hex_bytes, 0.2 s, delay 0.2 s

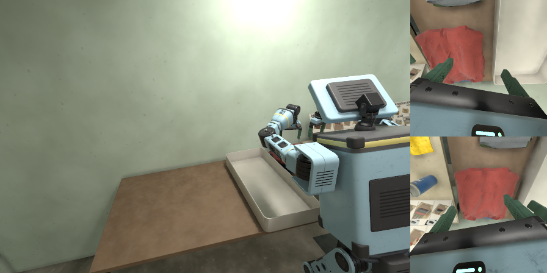R 724 606 1282, -4 100 9, -91 0 -42, 108. L 539 616 1271, 1 100 10, -99 0 11, 110. Base. Camera 906, -4 40 92, 100 9 0

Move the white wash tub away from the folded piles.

7FC7DE8507E78036341BE7FF84384581780A7DF1CD800800800
